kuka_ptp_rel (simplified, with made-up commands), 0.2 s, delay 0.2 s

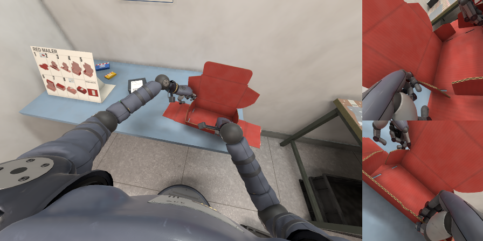R joints 14 13 -36 121 -6 -92 40, 471 -87 855, 5 1 -100, 100 -4 5, 0, tips 15 37 124, 20 49 124, 4 49 124, -11 47 119, -28 49 109. L joints 48 29 -49 75 74 -53 -38, 639 105 859, 15 -12 -98, -48 86 -17, 18, tips 17 -23 107, 17 -70 107, 6 -44 74, -10 -40 66, -22 -39 60. Torso joints 706. Base. Camera 119 18 1407, 56 14 -82, 24 -97 0

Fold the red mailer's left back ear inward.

L: PTP_REL {A1 0.41, A2 -1.32, A3 -0.41, A4 -0.81, A5 -0.88, A6 0.22, A7 0.66}
L: GRIP(19.2)
L: SET_index({index_x -1.0, index_y -0.5, index_z 0.7})
